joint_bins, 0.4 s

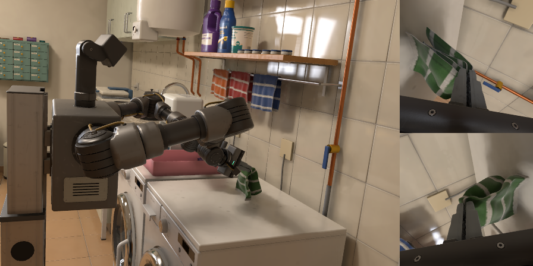R joints 108 2 -114 100 -49 -54 79, 662 47 986, 89 27 -37, -38 -1 -92, 2. L joints 99 39 -109 116 -19 -50 36, 662 130 986, 87 -34 -35, 38 1 93, 3. Torso joints 637. Base. Camera -50 -1242 1375, 36 92 -18, 93 -35 8

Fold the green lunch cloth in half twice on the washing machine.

126 124 133 143 99 121 157 0 127 131 128 145 118 116 140 0 128 128 128 128
